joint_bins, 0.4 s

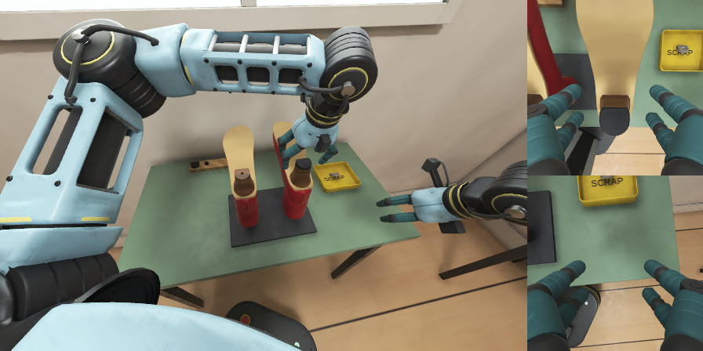R joints 90 73 -84 129 -100 73 -57, 457 -215 912, 38 18 -91, 42 -91 0, 64, tips 19 -40 131, 19 40 131, -19 41 131, -19 -40 131. L joints 118 20 -97 98 -80 94 16, 462 46 1009, 25 15 -96, 50 -86 0, 74, tips 19 46 131, 19 -45 131, -19 -46 131, -19 46 131. Torso joints 599. Base. Head 20 48. Camera 127 26 1297, 63 23 -74, 34 -94 0

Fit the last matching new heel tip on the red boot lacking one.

128 128 128 128 128 128 128 147 128 128 128 128 128 128 128 128 128 128 128 128 135 145 130 128 127 135 113 133 128 123 128 128 133 128 128 133 128 128 124 128 128 128 128 128 128 128
